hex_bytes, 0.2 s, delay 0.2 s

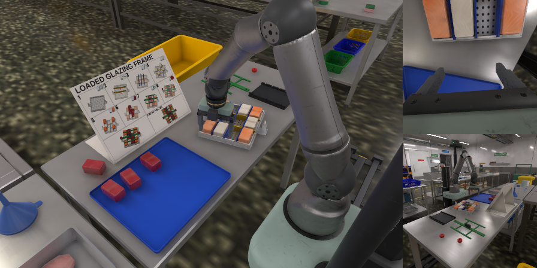R 44 652 779, 0 100 0, 93 0 -36, 100. Base. Camera 749, -1 65 76, 100 1 0

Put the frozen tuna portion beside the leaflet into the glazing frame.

67867B7ED8137F67D51FA800800800
